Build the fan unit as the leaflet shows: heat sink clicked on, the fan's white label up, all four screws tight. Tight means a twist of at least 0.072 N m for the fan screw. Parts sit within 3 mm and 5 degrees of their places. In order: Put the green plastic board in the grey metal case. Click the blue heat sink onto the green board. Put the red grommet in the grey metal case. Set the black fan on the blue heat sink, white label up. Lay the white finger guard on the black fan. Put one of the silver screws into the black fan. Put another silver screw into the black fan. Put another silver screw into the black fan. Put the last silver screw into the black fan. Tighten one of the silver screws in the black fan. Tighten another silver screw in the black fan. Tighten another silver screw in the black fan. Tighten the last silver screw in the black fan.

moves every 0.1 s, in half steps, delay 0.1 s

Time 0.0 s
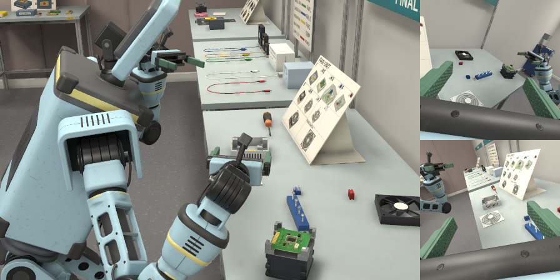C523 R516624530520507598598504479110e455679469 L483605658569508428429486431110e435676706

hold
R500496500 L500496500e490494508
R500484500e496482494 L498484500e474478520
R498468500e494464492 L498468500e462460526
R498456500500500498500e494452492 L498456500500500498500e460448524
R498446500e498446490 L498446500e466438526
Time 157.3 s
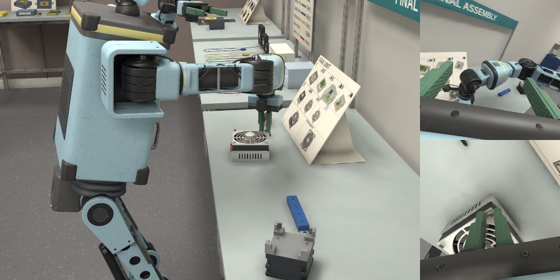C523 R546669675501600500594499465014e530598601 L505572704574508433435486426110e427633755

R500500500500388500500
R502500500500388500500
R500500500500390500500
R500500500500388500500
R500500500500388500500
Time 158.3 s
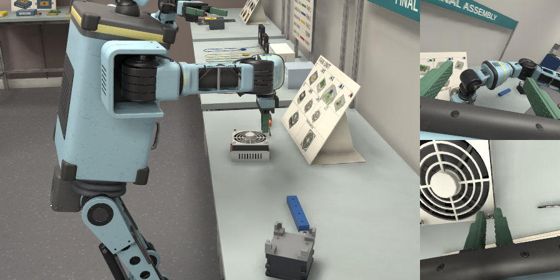C523 R546669675501600500484500599014e530598601 L505572704574508433435486426110e427633755

R500500500498388500500
R500500500500396502500
R500500500500434502500
hold
hold
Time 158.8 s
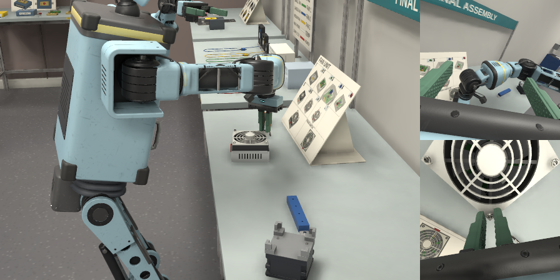C523 R546669675500600500417500556014e530598601 L505572704574508433435486426110e427633755

R500500500500500498486
hold
hold
hold
R500500500500508502500
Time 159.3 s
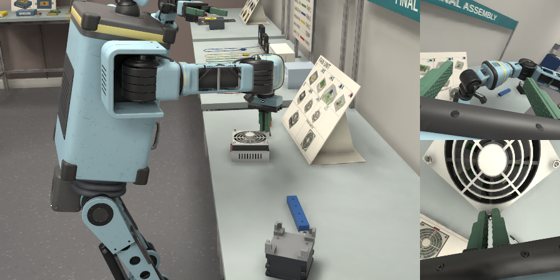C523 R546669675501600500417501556008e530598601 L505572704574508433435486426110e427633755

R500500500500546500500
R500500500500588500500e500492502
R500500500500608500500
R502500500500612500500
R502500500500612500500
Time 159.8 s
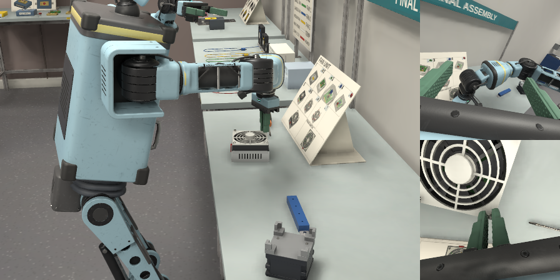C523 R546669675500600500468500595008e530597602 L505572704574508433435486426110e427633755

R502500500500612500500
R502500500500612498500
R502498498500612498500
R502498498500612500500
R500498500500612500500
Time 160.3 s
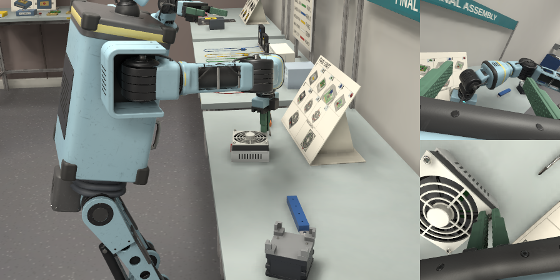C523 R546669675501600500566500575008e530597601 L505572704574508433435486426110e427633755

R498498500500612500500
R498498500500612500500
R498500500500612500500
R498500500500612500500
R498498500500612500500
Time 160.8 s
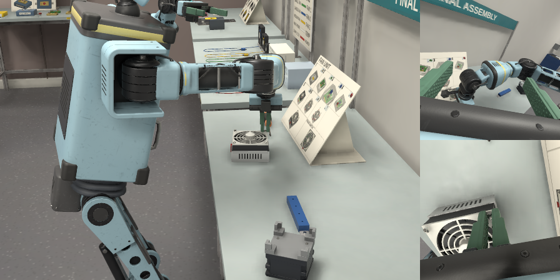C523 R546669675501600500598499480008e530598601 L505572704574508433435486426110e427633755

R498498500500610500500
R498498500498612500500
R498498498498612500500
R498498500500612500500
R498500500500612500500
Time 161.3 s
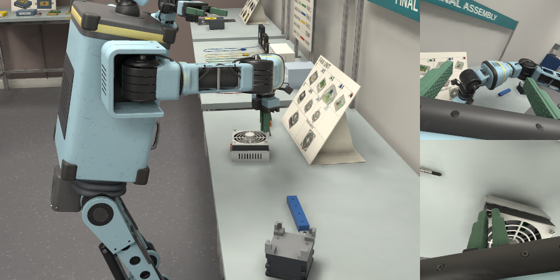C523 R546669675501600500532499405008e530598602 L505572704574508433435486426110e427633755

R500500500500612500500e500494500
R500498498500612500500
R500498500500612500500
R500498500500612500500
R500498500500612500500
